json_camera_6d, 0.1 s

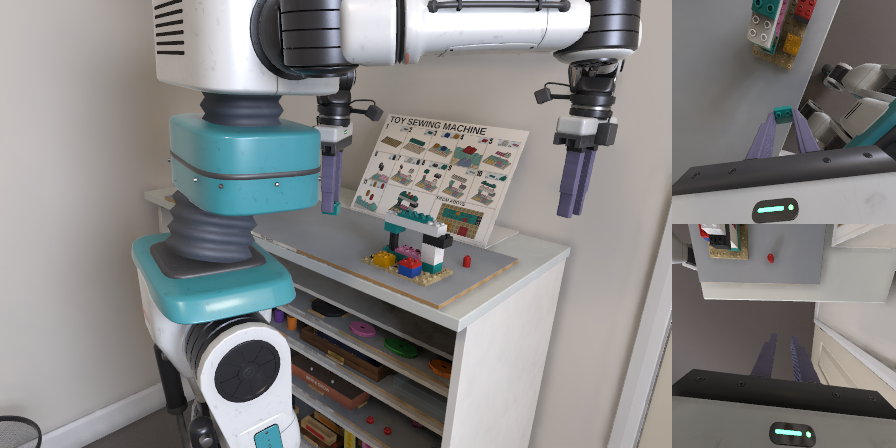R 426 -27 906, -5 95 30, 76 -16 63, 26. L -12 -42 1042, -5 95 31, -27 28 -92, 31. Base. Camera 395, 5 -95 -30
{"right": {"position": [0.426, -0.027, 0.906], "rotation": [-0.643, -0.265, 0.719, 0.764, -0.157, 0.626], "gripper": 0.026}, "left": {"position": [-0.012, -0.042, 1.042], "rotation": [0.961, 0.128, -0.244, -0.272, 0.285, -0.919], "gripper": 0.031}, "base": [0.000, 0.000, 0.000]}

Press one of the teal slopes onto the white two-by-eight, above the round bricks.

{"right": {"position": [0.426, -0.027, 0.906], "rotation": [-0.643, -0.266, 0.718, 0.764, -0.157, 0.626], "gripper": 0.026}, "left": {"position": [0.015, -0.065, 1.030], "rotation": [0.910, 0.174, -0.376, -0.411, 0.256, -0.875], "gripper": 0.021}, "base": [0.000, 0.000, 0.000]}
